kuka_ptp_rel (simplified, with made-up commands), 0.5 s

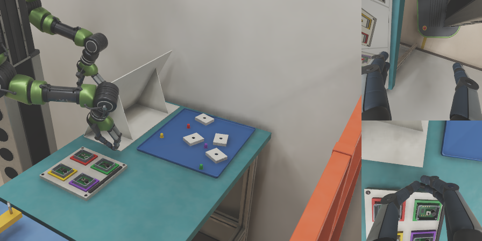R joints -16 -14 100 22 -110 16, 323 -83 912, 18 25 -95, 98 -6 17, 3, tips 0 -11 145, 12 6 146, -12 12 147. L joints -4 -49 124 0 -108 -1, 99 220 945, 12 -1 -99, -99 9 -12, 126, tips 0 75 145, 12 -74 147, -12 -74 147. Torso joints 832. Base. Camera 872 -1138 1695, -23 83 -50, 96 27 1

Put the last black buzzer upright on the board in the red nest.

R: PTP_REL {A1 -0.94, A2 10.76, A3 -8.72, A4 4.35, A5 2.95, A6 11.83}
R: GRIP(0.0)
L: PTP_REL {A1 -0.22, A2 -0.10, A3 0.04, A4 0.11, A5 0.10, A6 0.23}
